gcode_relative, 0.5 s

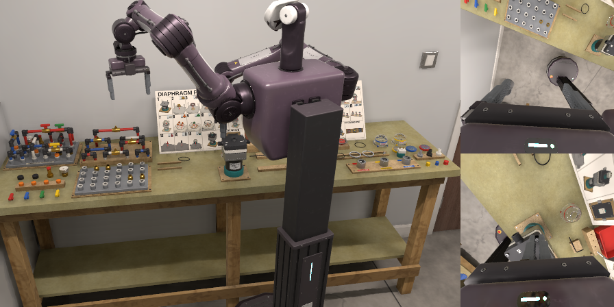R 479 52 182, 0 0 -100, 76 -65 0, 7. L 315 466 497, 0 0 -100, 0 -100 0, 110. Base. Camera -1135 756 1064, 80 -36 -49, -41 -91 0

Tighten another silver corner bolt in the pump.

T1 G91 G1 X-0.3 Y0.4 Z0.0 A-0.2 B-0.2 C-64.5 S0.0
T2 G91 G1 X-0.3 Y-0.1 Z0.1
